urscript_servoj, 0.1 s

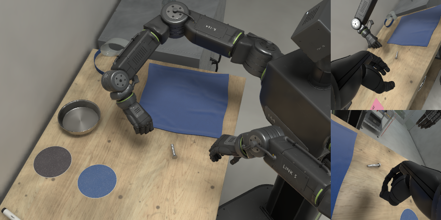R joints 107 62 -119 91 136 -76 -93, 458 -286 81, 0 0 -100, -33 94 0, 0, tips 15 34 91, 17 43 92, 6 37 58, -9 34 52, -17 33 47. L joints 124 39 -104 134 98 -44 28, 340 -1 201, 0 0 -100, -34 94 0, 24, tips 13 -21 104, 18 -58 105, 3 -58 105, -10 -58 102, -23 -60 92. Torso joints 727. Camera 817 493 1175, -32 -57 -76, -87 49 0
servoj([1.8715, 1.0895, -2.0698, 1.5930, 2.3694, -1.3180, -1.6171]) # right
rq_move(255) # right
set_thumb([0.015, 0.034, 0.091]) # right
set_index([0.017, 0.043, 0.092]) # right
set_middle([0.006, 0.037, 0.058]) # right
set_ring([-0.009, 0.034, 0.052]) # right
set_little([-0.017, 0.033, 0.047]) # right
servoj([2.1675, 0.6888, -1.8178, 2.3472, 1.7123, -0.7672, 0.4819]) # left
rq_move(179) # left
set_thumb([0.013, -0.021, 0.104]) # left
set_index([0.018, -0.058, 0.105]) # left
set_middle([0.003, -0.058, 0.105]) # left
set_ring([-0.010, -0.058, 0.102]) # left
set_little([-0.023, -0.060, 0.092]) # left
set_torso([0.727])

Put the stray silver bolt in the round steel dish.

servoj([1.8510, 1.0602, -2.0577, 1.6236, 2.3588, -1.3547, -1.6868]) # right
rq_move(246) # right
set_thumb([0.014, 0.025, 0.091]) # right
set_index([0.015, 0.053, 0.092]) # right
set_middle([0.005, 0.037, 0.061]) # right
set_ring([-0.009, 0.034, 0.054]) # right
set_little([-0.017, 0.033, 0.049]) # right
servoj([2.1672, 0.6896, -1.8180, 2.3473, 1.7124, -0.7672, 0.4808]) # left
rq_move(181) # left
set_thumb([0.013, -0.021, 0.105]) # left
set_index([0.018, -0.057, 0.106]) # left
set_middle([0.003, -0.057, 0.105]) # left
set_ring([-0.010, -0.059, 0.102]) # left
